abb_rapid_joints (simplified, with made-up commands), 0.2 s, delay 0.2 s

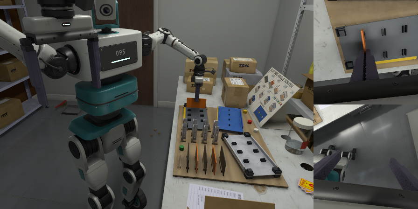R joints -11 130 34 97 -48 101 -152, 371 -348 488, 0 0 -100, 0 -100 0, 128. L joints 84 113 -107 113 83 -68 33, 223 551 111, 0 0 -100, 53 -85 0, 3. Torso joints 402. Base. Camera 833 -583 684, -58 69 -44, 77 64 1
T_ROB_R: MoveAbsJ [-10.8,130.1,34.3,97.4,-47.6,100.7,-152.1], v10, fine, tool0;
T_ROB_R: g_MoveTo 128.0;
T_ROB_L: MoveAbsJ [83.6,113.4,-106.7,112.9,83.3,-68.2,32.6], v10, fine, tool0;
T_ROB_L: g_MoveTo 2.8;
Set_torso [402.2];
Set_base [0.0,0.0,0.0];

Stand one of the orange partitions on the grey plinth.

T_ROB_L: MoveAbsJ [82.9,112.4,-109.5,111.4,83.3,-64.3,32.5], v60, fine, tool0;
T_ROB_L: g_MoveTo 0.0;
